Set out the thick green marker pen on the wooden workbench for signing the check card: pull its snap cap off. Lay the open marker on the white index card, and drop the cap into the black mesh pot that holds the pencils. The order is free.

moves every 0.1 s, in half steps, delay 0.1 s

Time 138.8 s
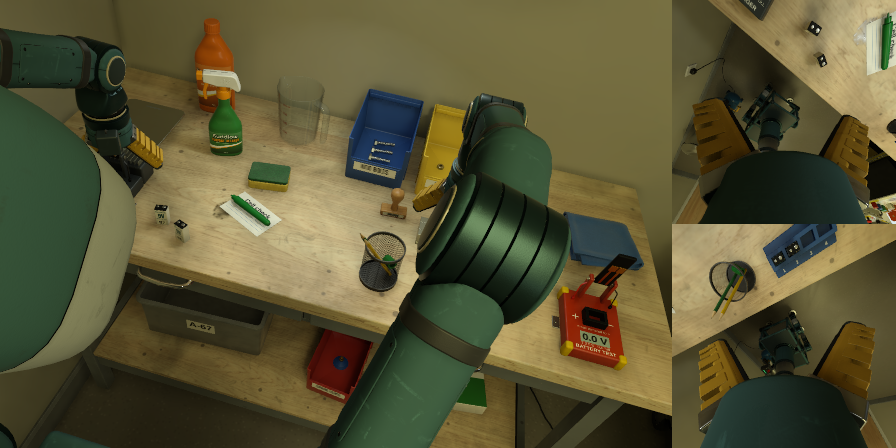C546 R566650391500600500583500444087e538579313 L424659422500600500597500526087e403578347

done
